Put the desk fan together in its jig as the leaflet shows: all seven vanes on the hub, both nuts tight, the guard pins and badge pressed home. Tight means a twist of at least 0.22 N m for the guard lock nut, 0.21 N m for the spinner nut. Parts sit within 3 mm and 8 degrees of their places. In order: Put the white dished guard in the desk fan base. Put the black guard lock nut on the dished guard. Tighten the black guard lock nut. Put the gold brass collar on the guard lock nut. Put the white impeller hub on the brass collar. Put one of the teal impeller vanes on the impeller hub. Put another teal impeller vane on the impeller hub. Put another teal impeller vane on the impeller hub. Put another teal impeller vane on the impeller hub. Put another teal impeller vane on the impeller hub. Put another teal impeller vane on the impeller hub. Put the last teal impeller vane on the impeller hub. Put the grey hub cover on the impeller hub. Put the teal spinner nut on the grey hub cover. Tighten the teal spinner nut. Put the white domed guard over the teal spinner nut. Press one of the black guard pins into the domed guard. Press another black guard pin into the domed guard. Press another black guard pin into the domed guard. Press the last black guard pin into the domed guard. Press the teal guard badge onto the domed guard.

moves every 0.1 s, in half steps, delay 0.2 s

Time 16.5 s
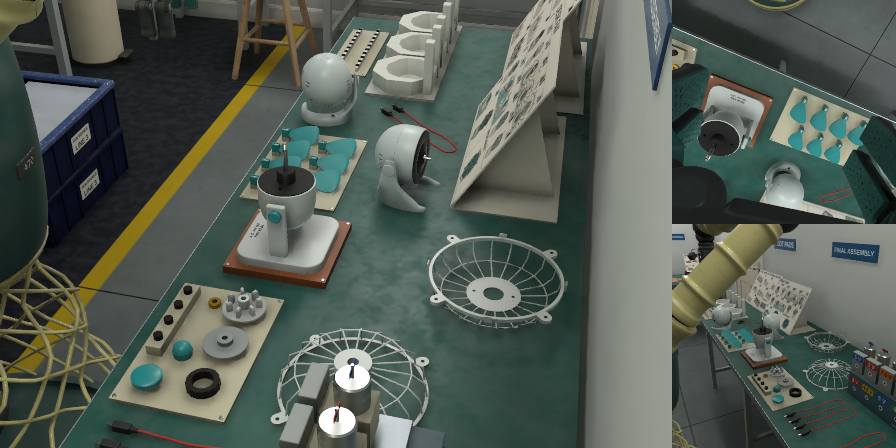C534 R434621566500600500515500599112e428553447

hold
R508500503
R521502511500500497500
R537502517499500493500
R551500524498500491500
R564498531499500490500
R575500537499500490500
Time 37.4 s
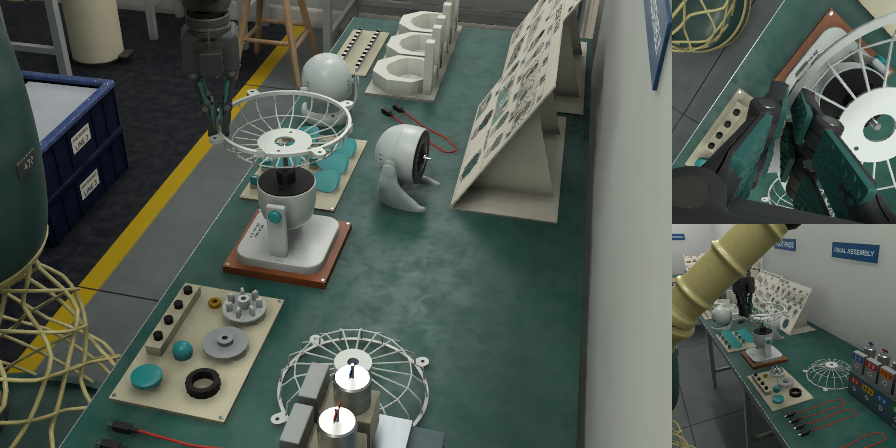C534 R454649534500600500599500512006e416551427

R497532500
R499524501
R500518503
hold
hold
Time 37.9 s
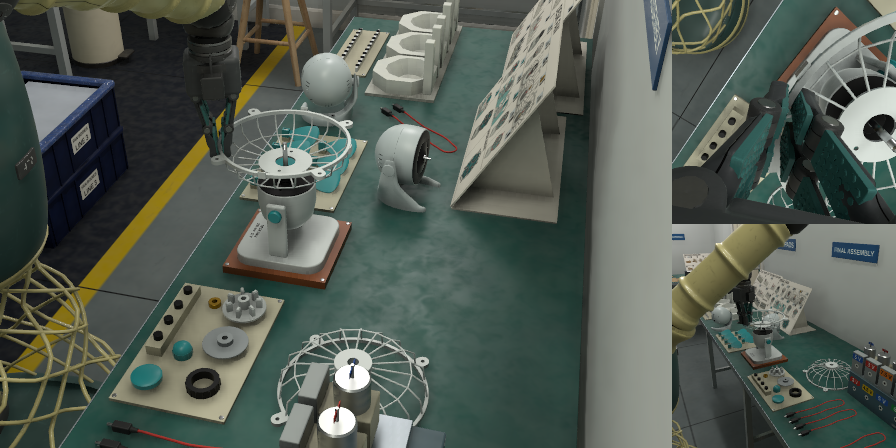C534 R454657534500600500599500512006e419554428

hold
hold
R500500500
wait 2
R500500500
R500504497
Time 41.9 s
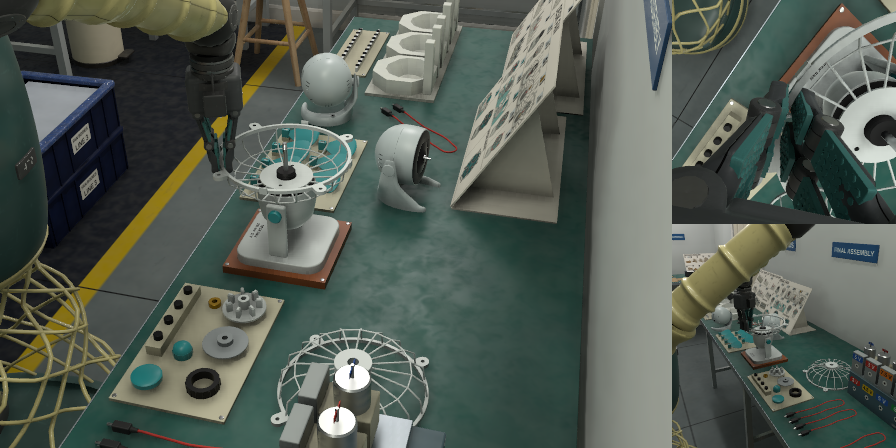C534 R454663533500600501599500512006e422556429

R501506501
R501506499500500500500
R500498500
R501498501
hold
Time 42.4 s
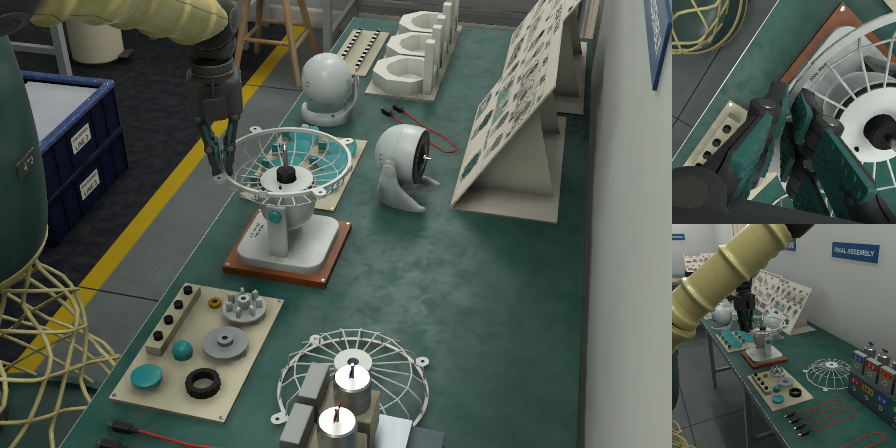C534 R454665533500600500599500512006e422556429

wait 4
R500500500
R500502500
hold
hold
hold
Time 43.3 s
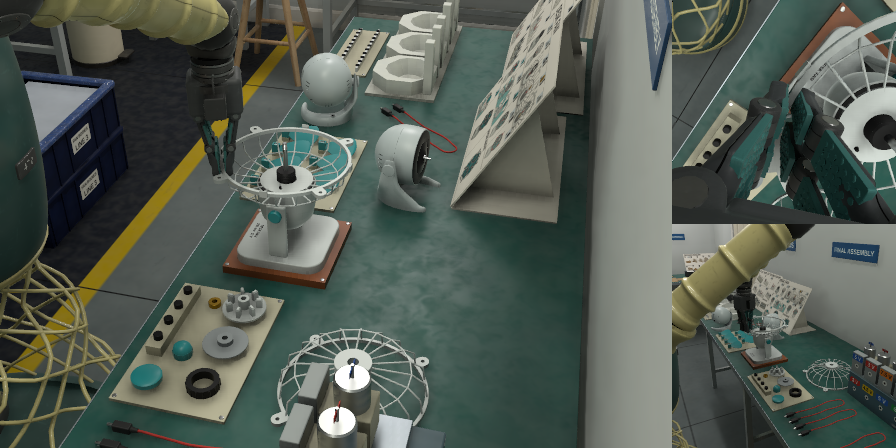C534 R454665534501600500599499511006e422556429

hold
R500502500500500500520
hold
hold
hold
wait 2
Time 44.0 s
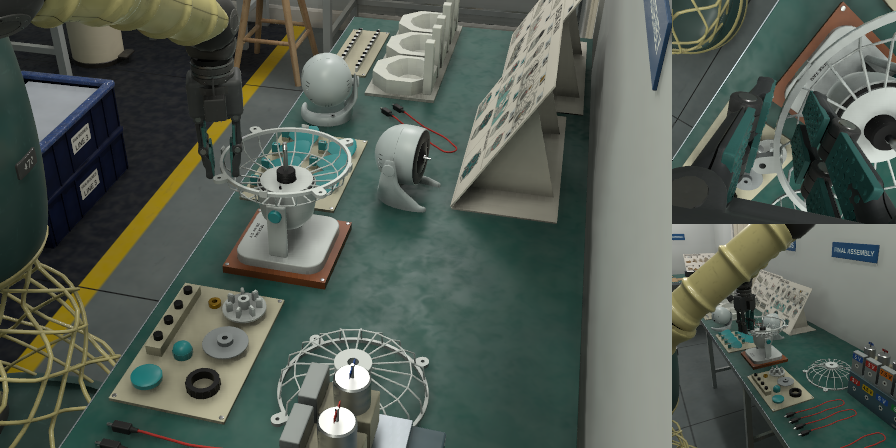C534 R454665533500600500599500511027e422556429

R500484500
R499468499
R498454491
R500450479500502500508
R501462453500504500500
R499482428500504500511
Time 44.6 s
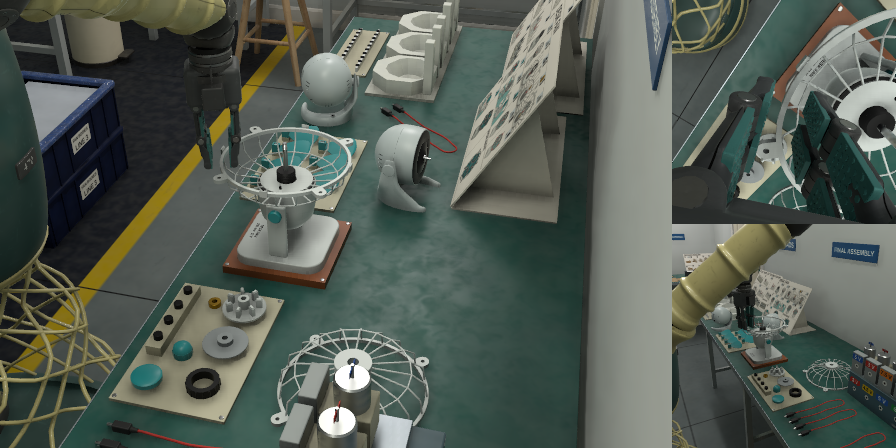C534 R454657532501600500599499511027e417554425

R494500408500506500500
R490508400500508500508
R490510403499508501500
R494514408499506501503
R496526412499504501500
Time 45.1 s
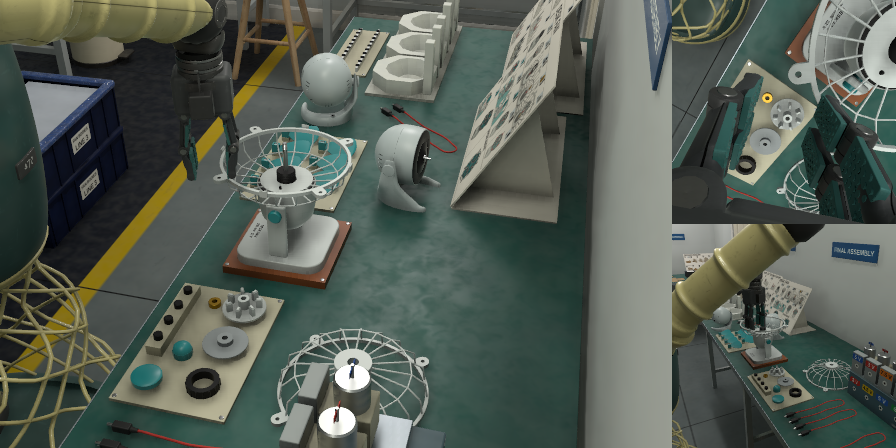C534 R453655510501600501600499505049e403559404

R497538416
R498548418
R501552421497500500503
R504554418
R507556415
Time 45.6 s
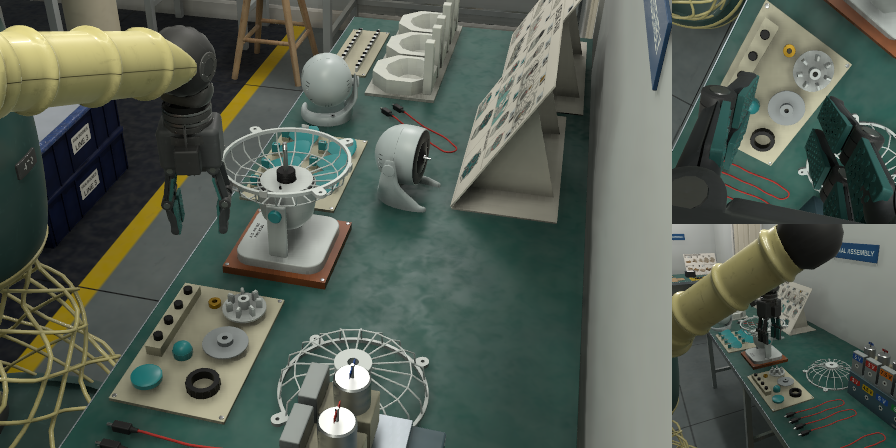C534 R452663488500600501600500503051e393568389

R507552415
R505546417
R505552425
R503560438499500499506
R503564459
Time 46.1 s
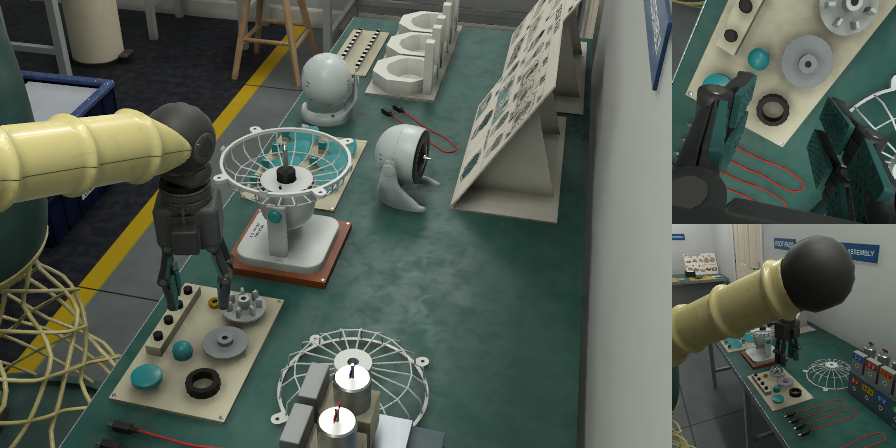C534 R453677465500600501600500503055e382583374

R501562480
R502552493499500501497
R503538497
R501520499499500499500
hold
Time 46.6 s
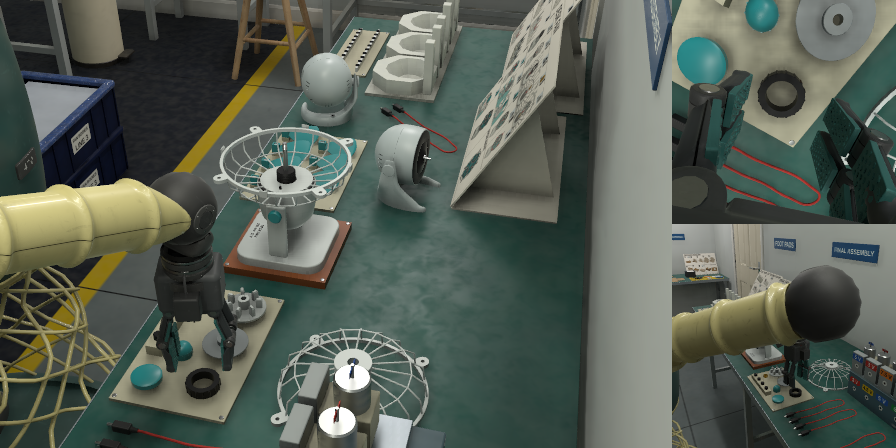C534 R454694455500600500600500503060e381592370

hold
hold
hold
R499508501
R497518503
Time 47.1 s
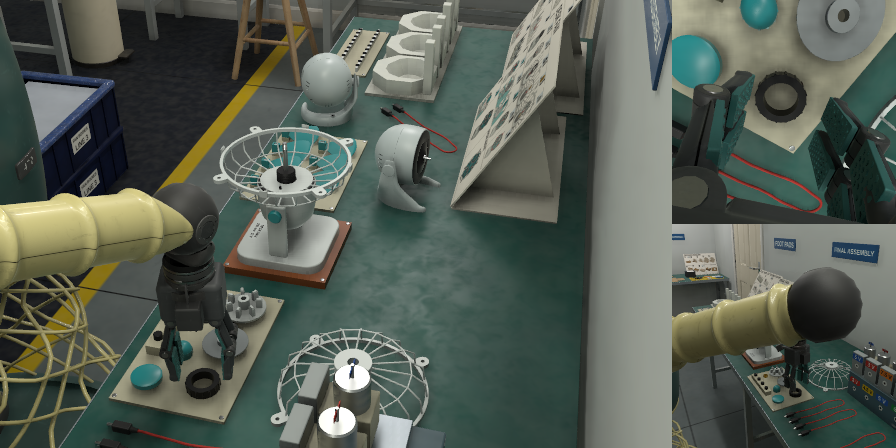C534 R454696454500600500600500503057e382592370

R496528501
R496532501
R496530501
R497524500
R499512501
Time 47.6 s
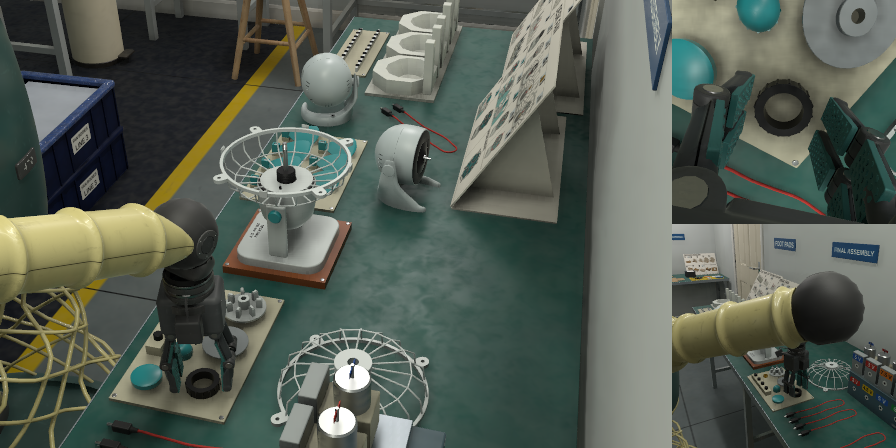C534 R453703454500600500600500503057e384594370

hold
hold
hold
R500500500500502500460
R500500500500502500460
R500500500500500500460
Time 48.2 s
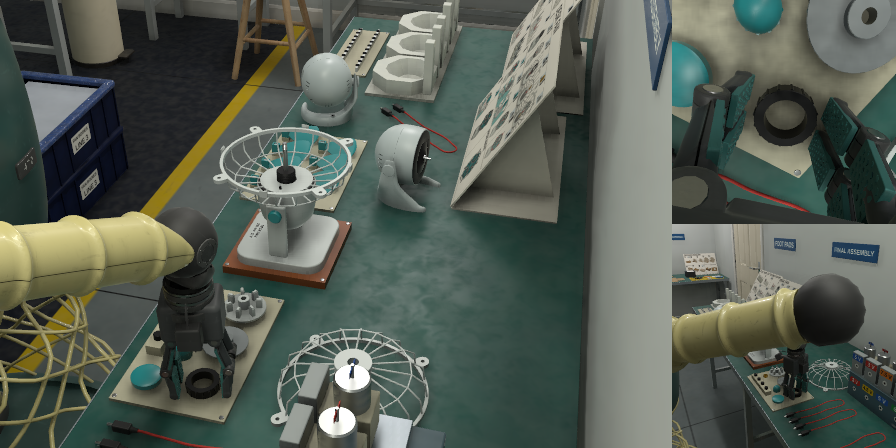C534 R453705454500600500600500502057e385595370

R499500501500500500460
R499500501500500500490
R501500501500500500490
R501500501500500500490
hold
hold
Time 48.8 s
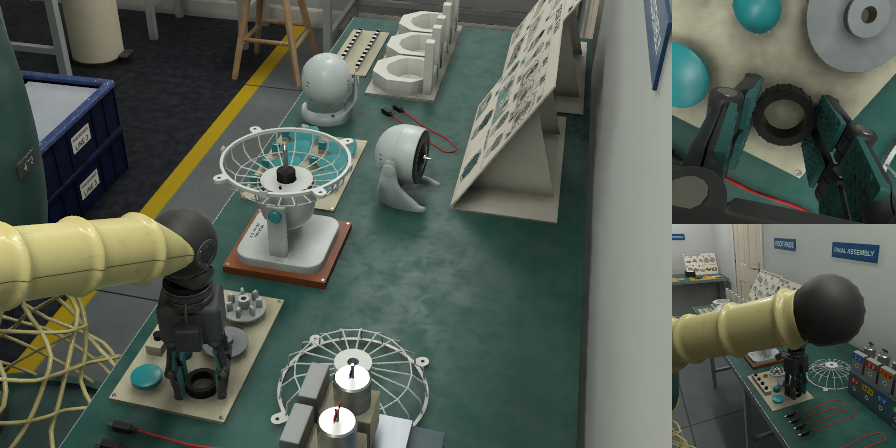C534 R453705455500600500600500502045e385595370

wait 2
R501488501
R501472501
R501456504e485492498
R501444507
R504432516500498500500
R504422526499496501500
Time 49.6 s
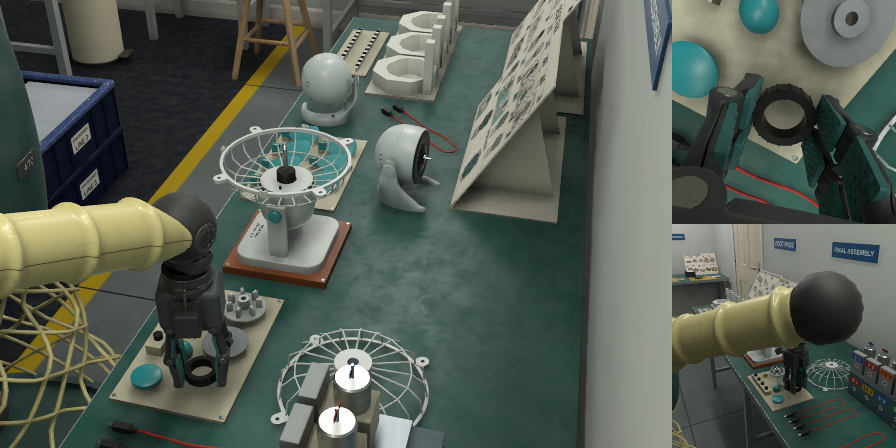C534 R453697455501600500600499502044e382593370

R508424536500492503500
R511430542501490501500
R515434549500490500500
R516436553500488500500
R520436560500486500500
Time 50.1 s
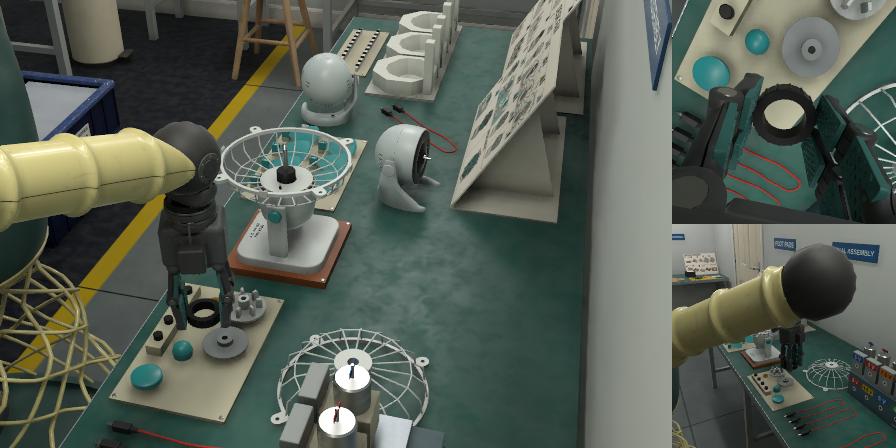C534 R455678463500600500600500508044e382584374

R520438563500486500500
R518440565500488500500
R517442563501488501500
R517446563501486501500
R518454565501486499500
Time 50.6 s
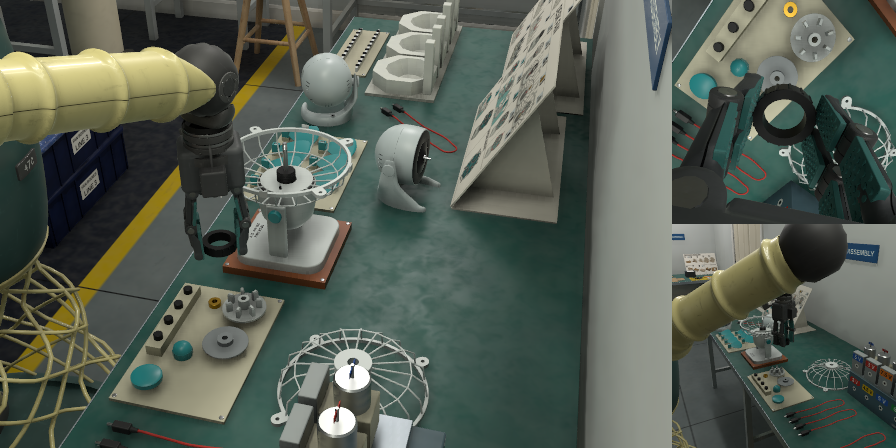C534 R460661480500600499598500521044e391572385

R519464569501486499500
R522474575500486500500
R529488576500488500500
R532498579500488500500
R532502582501486499500
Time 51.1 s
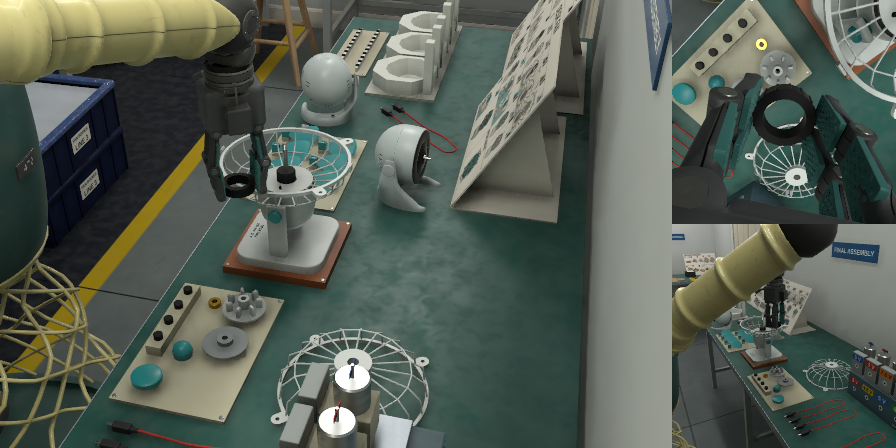C534 R467651501500600500594501534045e406562403

R530502586501486499500
R528502588501486499500
R529502585501486499500
R526502571501488499500
R523502558501490499500
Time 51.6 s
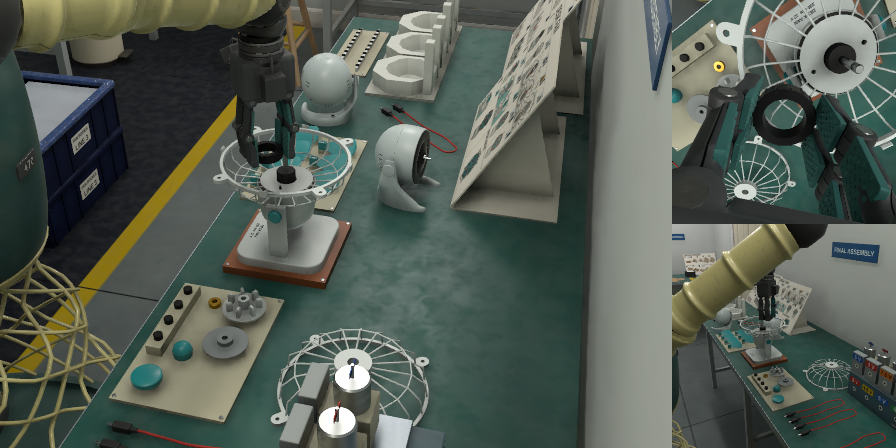C534 R475651525500600499588500547045e422561422

R518500543501494499500
R511500533500496500500
R505500517
R501500504
hold
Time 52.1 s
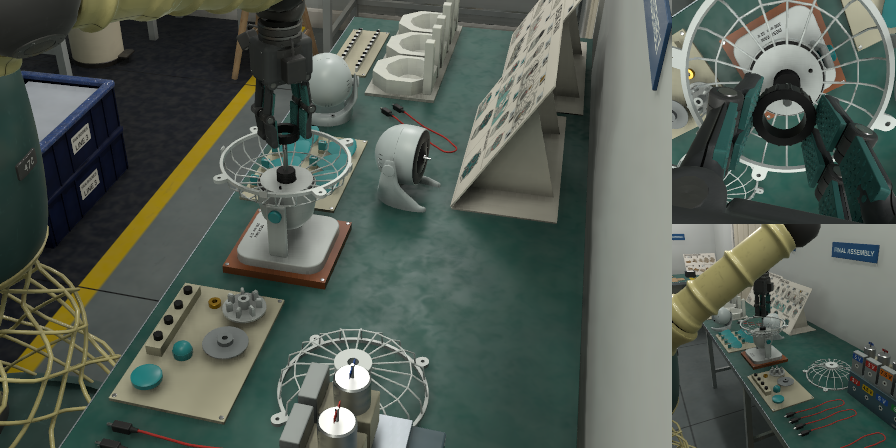C534 R479651536500600500586501552044e428561431

hold
hold
R499506501
R499514501
R499520501
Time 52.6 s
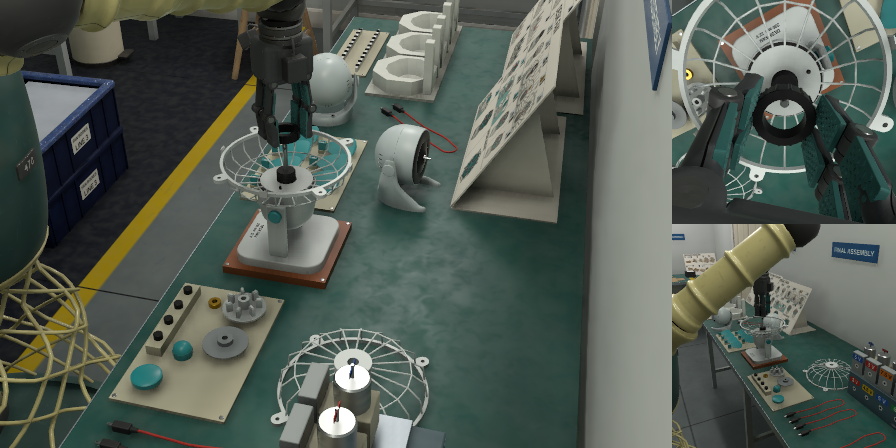C534 R479652536500600500586500552044e428561432

R499526501
R499532501
R500536503
R499534501
R497530500
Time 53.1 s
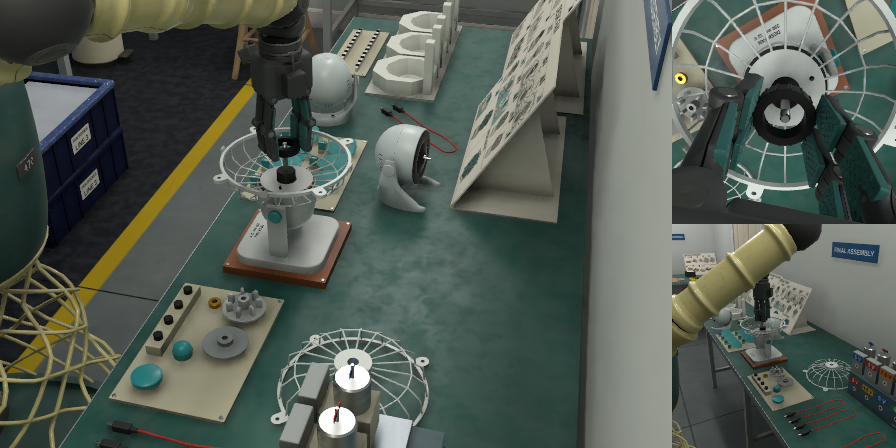C534 R479660536500600500586500552044e431564433

R499522501
R500514503
R500506503
hold
hold
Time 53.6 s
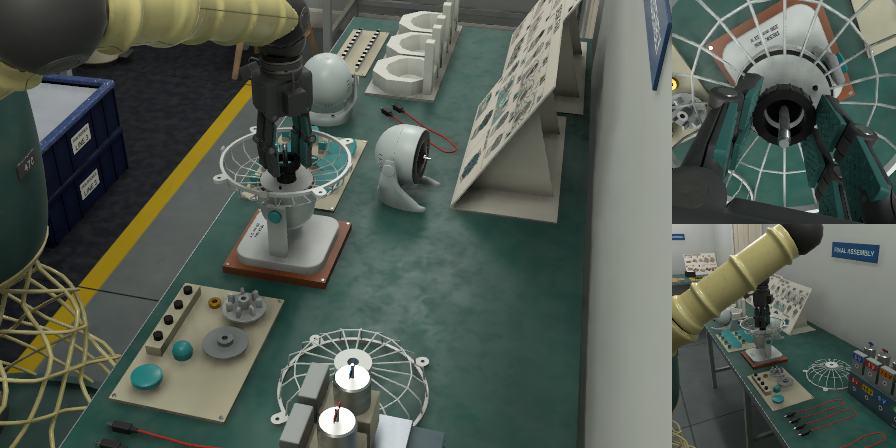C534 R479665536500600500586500552044e433566433

hold
R500502500
R499502499
R499504499
R500506500
R500506500
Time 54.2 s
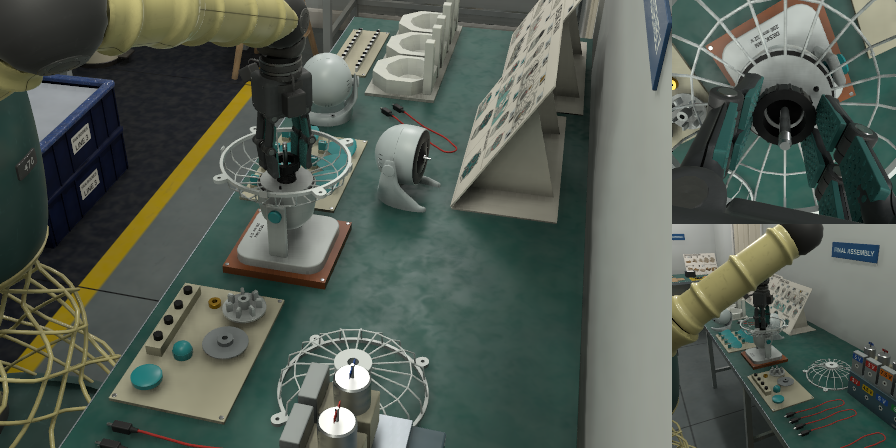C534 R479666536500600500586500552044e433566433

R500506500
R497504500
R497504500
R500500500
hold
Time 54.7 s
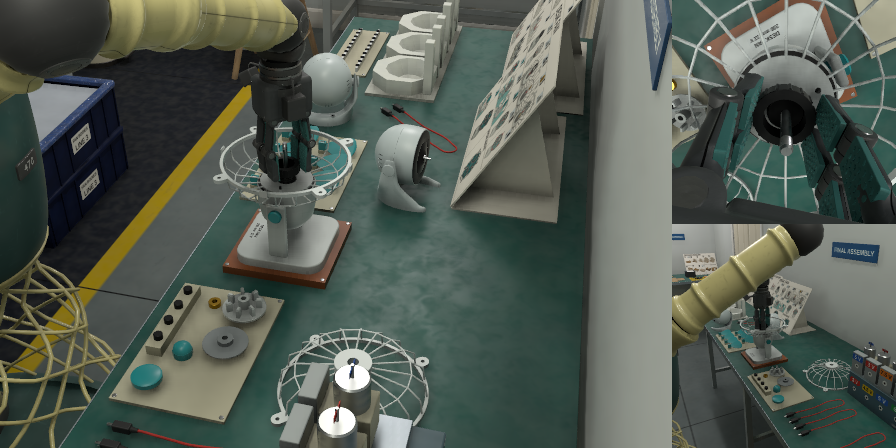C534 R479667536500600500586500552044e433567433

R499500501
hold
hold
hold
hold
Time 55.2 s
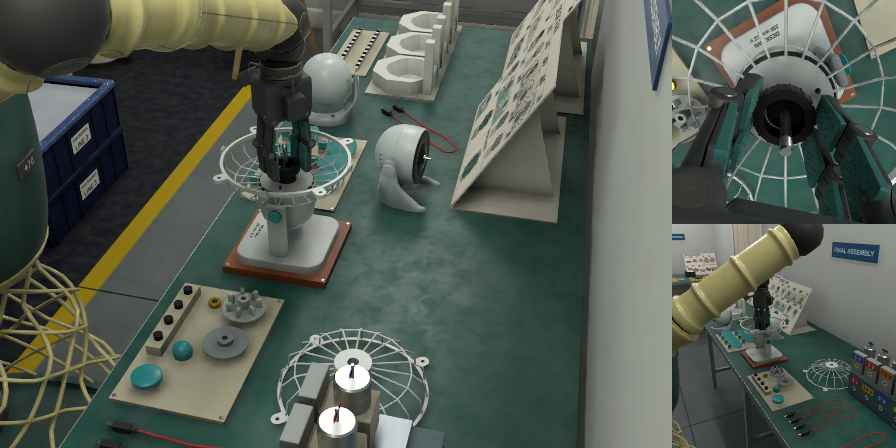C534 R479667536500600500586500552044e433567433

hold
R500500500
hold
R503502500
R501502501
R500502503
R499502501
R499504499
R499506499
R500504500
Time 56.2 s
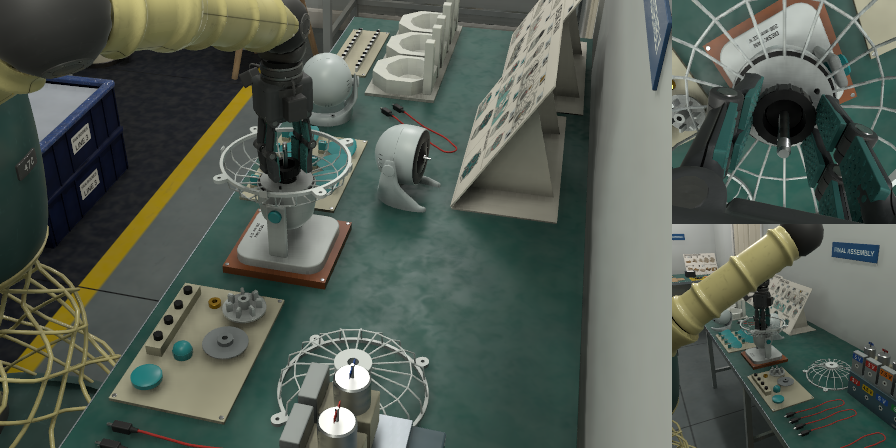C534 R479668536500600500586500552044e434567433

R500504500
R500504500
R500500500
hold
hold
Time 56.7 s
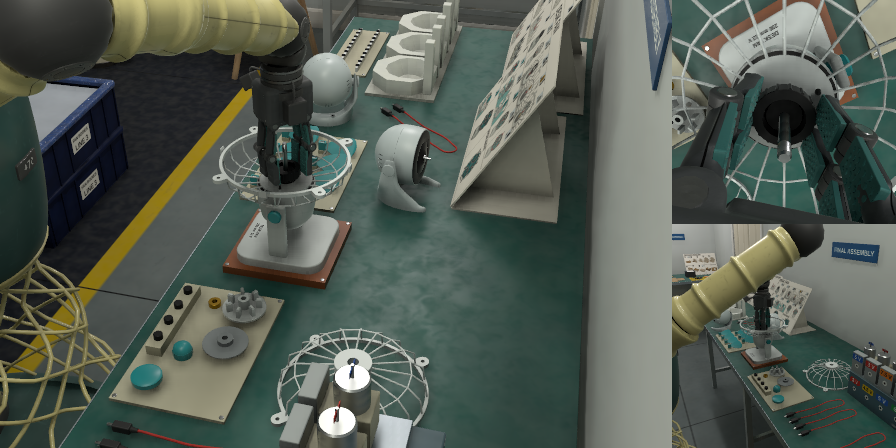C534 R479669536500600500586500552045e434568433

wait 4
R499500501
R499502501500502500500
R499502501500526500500
R499504501500554500500
R499502501500568500500
R499502501500570500500
R499504501500570500500
R499502501500570500500
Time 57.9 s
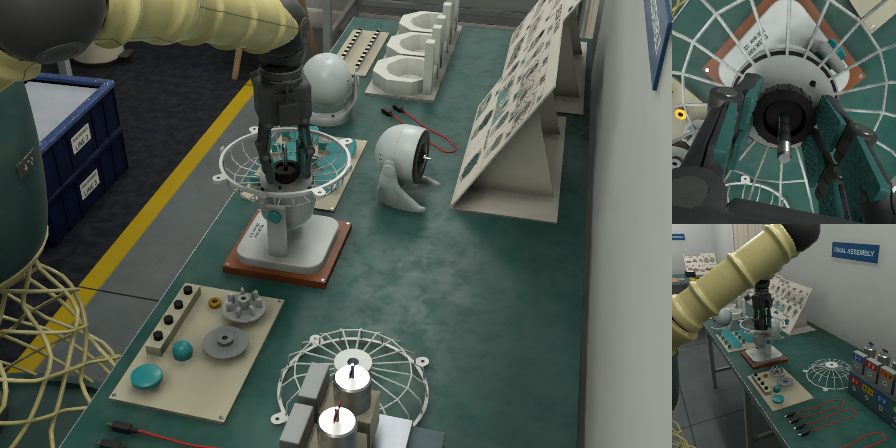C534 R479669536500600500599500514045e431562437

R499502501500570500500
R499502501500570500500
R499502501500568500500
R500504500500568500500
R500502500500570500500
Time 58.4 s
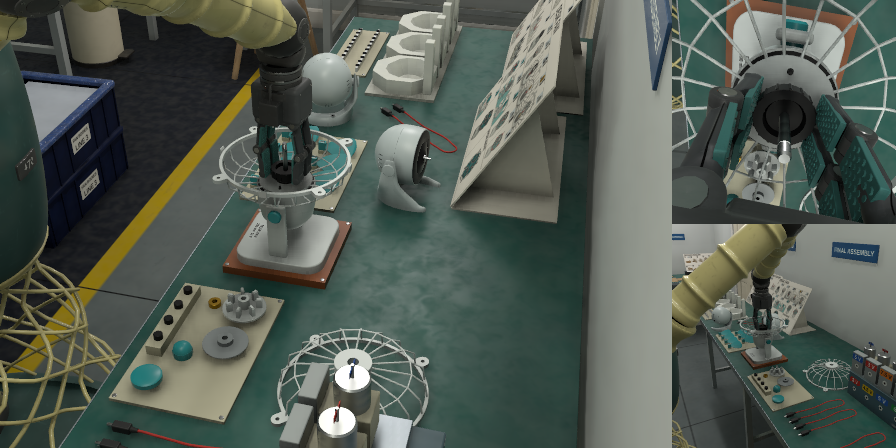C534 R479669536500600500586500449045e427553444

R501502501500570500500
R501502501500570500500
R501502501500570500500
R501502501500568500500
R500502500500568500500
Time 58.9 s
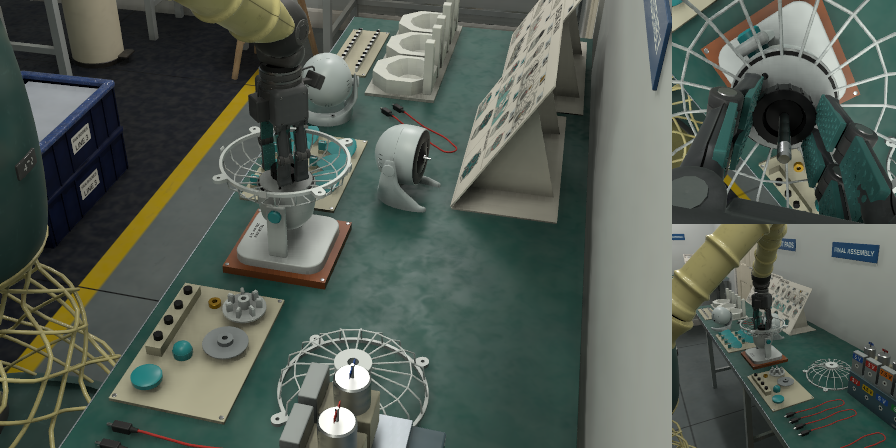C534 R479669536500600500542500409045e423546452

R500502500500570500500
R501502499500570500500
R501502499500570500500
R501502499500570500500
R501502499500568500500
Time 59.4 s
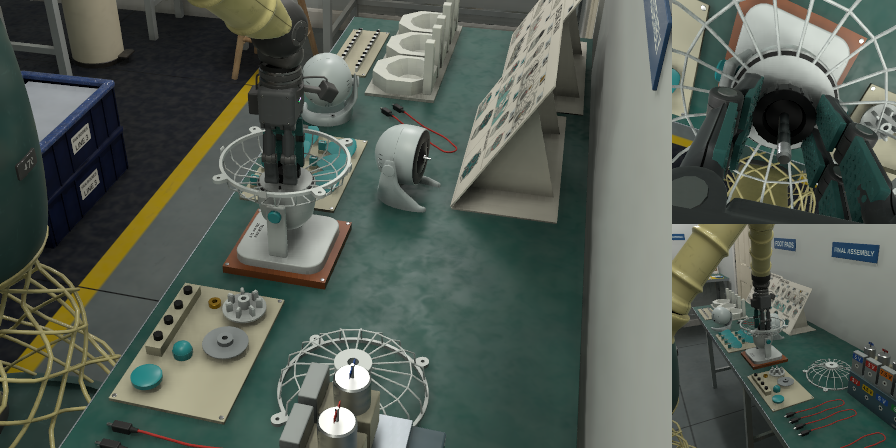C534 R479669536500600501470501404045e416536466

R501504499497568500500
R501502499497570500500
R501502499499570499500
R500502497499570501500
R500502497499568501500
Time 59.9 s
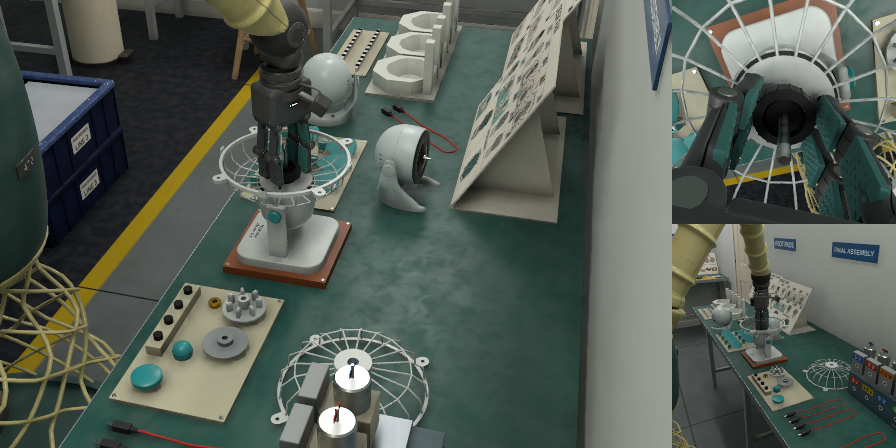C534 R479669536500600501417501444045e410530480

R500502497497568500500
R500504497497570500500
R500502497499570501500
R500502497499566501500
R500502497499542501500
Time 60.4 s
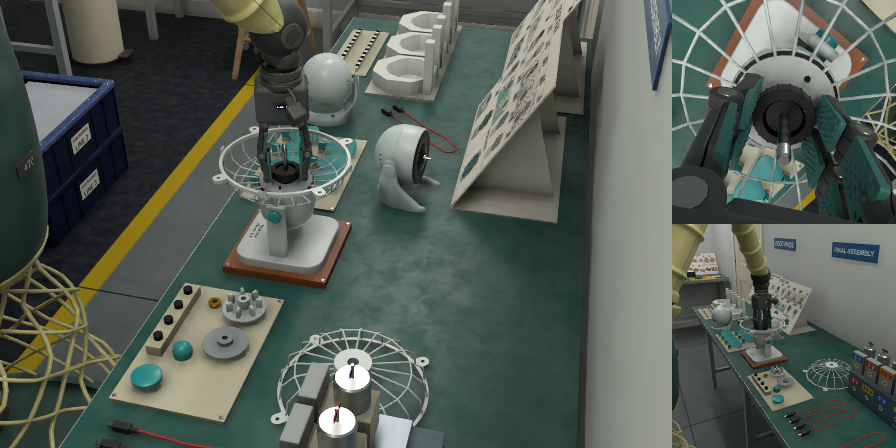C534 R479669537501600501400500500045e405528490

hold
hold
R500500500500500500500
hold
hold
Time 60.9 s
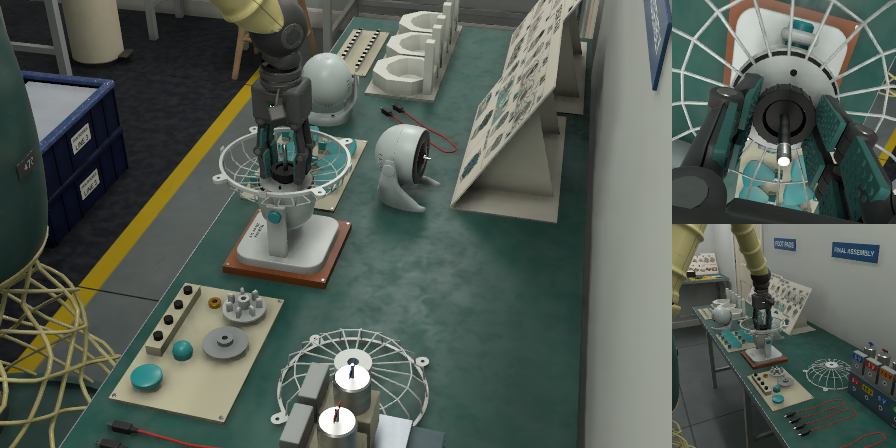C534 R479669537501600501405500532045e405527491

hold
R500500500500500500500
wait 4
R500500500500500500515
R500500500500500500511
hold
hold
R500500500499476501500
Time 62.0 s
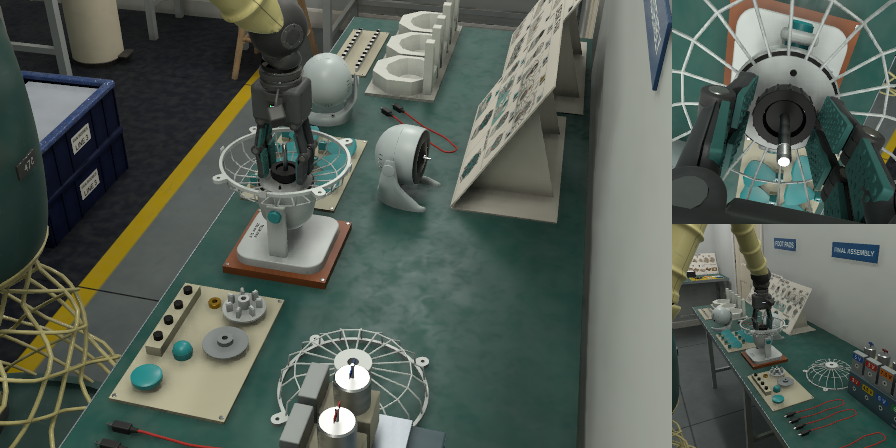C534 R479669536501600501406500533056e405527491

R499502499499434501500
R500504497500406500500
R500502497500400500500
R500500500500400500500
R500500503500400500500
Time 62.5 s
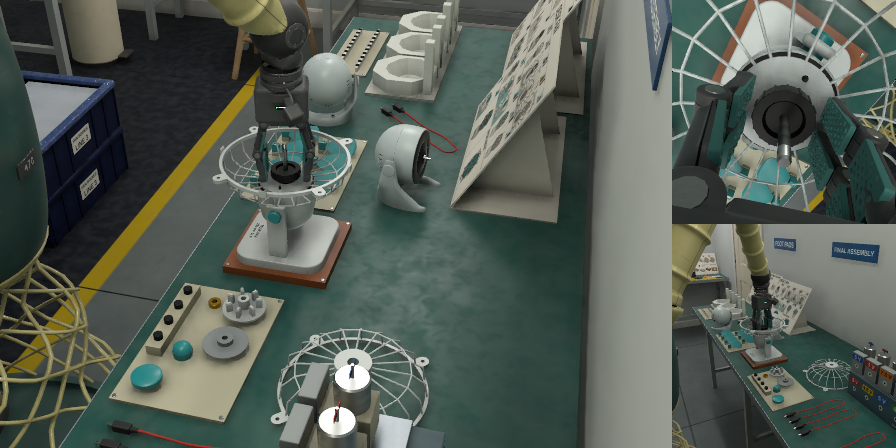C534 R479670536500600500402500480056e412532476

R500500500500400500500e535540425
R499500499500400500500e533542429
R499500501501400501500e533546432
R500500500501400501500
R500500500500400500500
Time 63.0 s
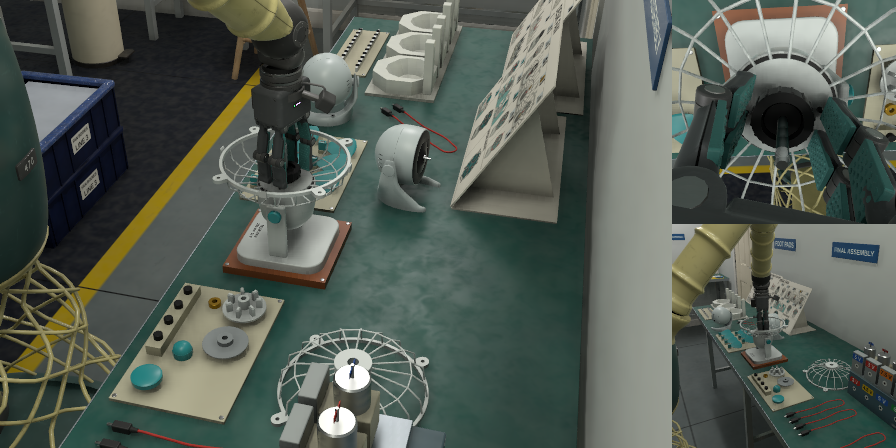C534 R479669536500600500452500412056e420541459

R500500500500400500500
R499500501500400500500
R499502501500400500500e525548459
R499502501500398500500e523548463
R499500501500398500500e523550463
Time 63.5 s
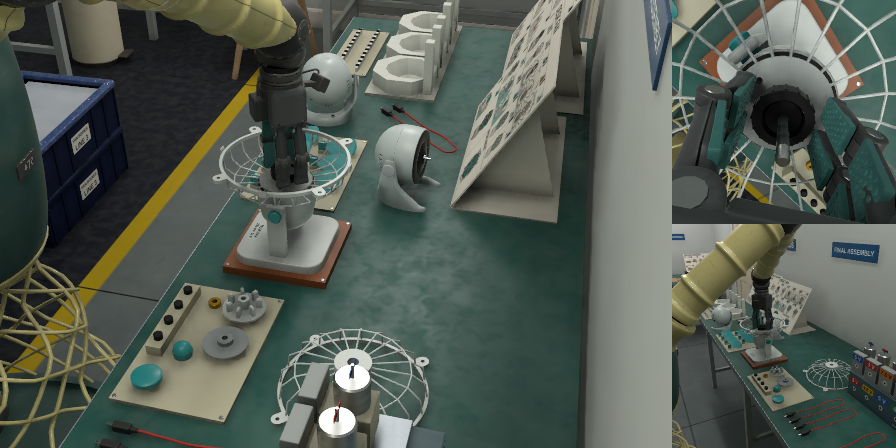C534 R479669536500600500553500415056e430558440

R501500501500400500500e521548467
R501502501500400500500
R500502503500424500500
R499500501500464500500
R499500501
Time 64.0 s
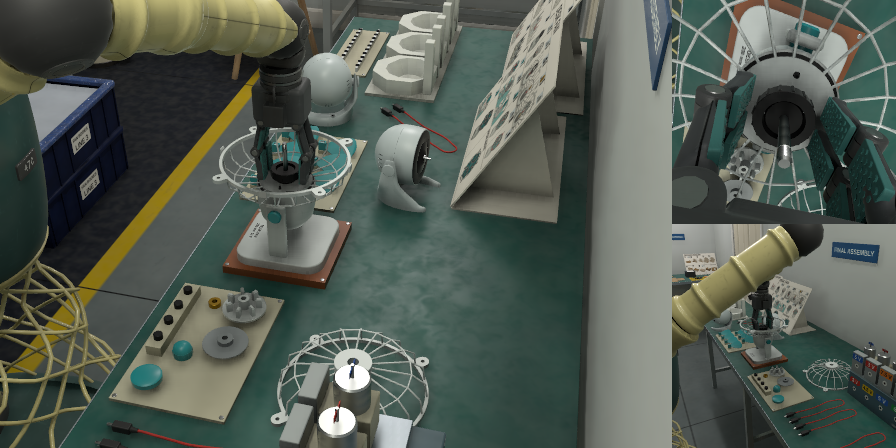C534 R479670536500600500600500494056e435570432

hold
hold
R500500500500500500460
R500498500500500500460
R500498500500500500460
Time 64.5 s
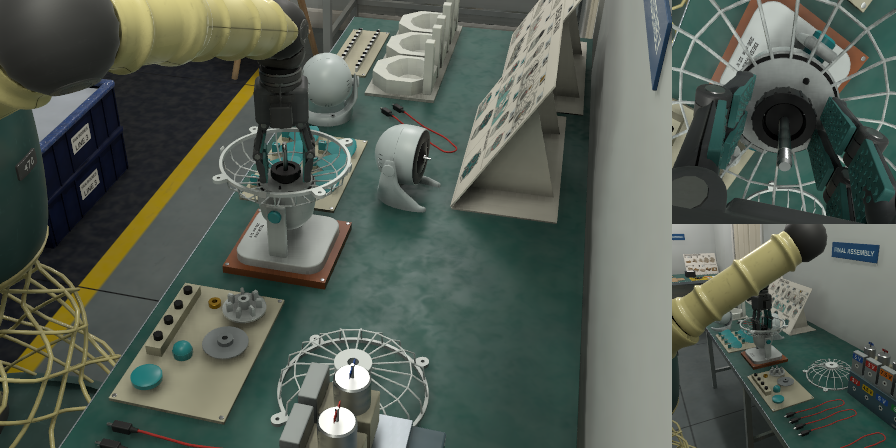C534 R479670536500600500600500503056e435571432

R499500501500500500490
R499500501500500500490
R499500501500500500490
hold
R500500500
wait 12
R500500500500508500500
R500500500500520500500
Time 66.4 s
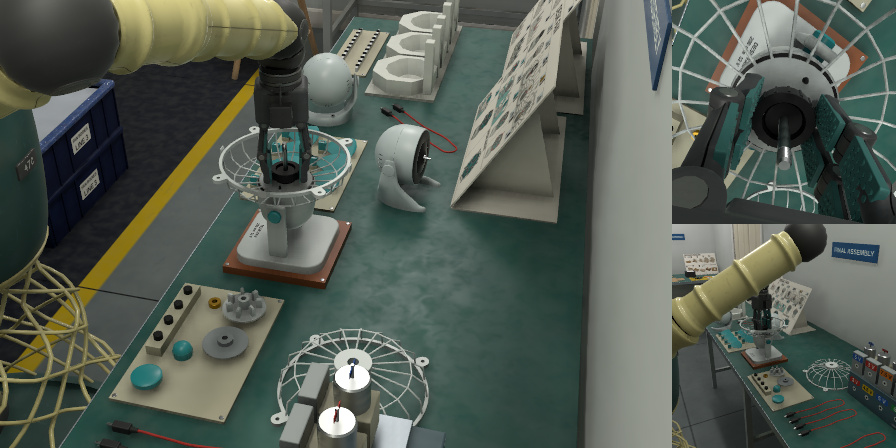C534 R479670536500600500600500503044e435571432

R500500500499528501500
R499500501499530501500
R499500501501530501500
R499500501501530501500
R500500500500530500500
